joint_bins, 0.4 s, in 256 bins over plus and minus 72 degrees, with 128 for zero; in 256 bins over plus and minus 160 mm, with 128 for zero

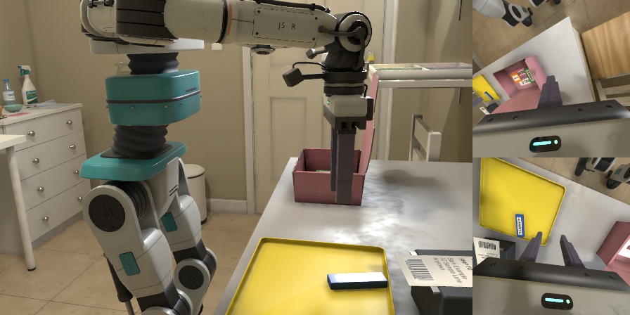R joints 84 53 -92 83 88 -83 20, 519 -344 116, 0 1 -100, -16 99 1, 48. L joints 73 51 -71 90 96 -84 20, 503 219 159, -1 -34 -94, 28 90 -33, 0. Torso joints 387. Base. Camera 508 -1043 361, -23 94 -26, 97 23 -4

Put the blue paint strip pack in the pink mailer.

124 129 132 95 130 129 88 96 128 128 128 128 128 128 128 0 128 128 128 128
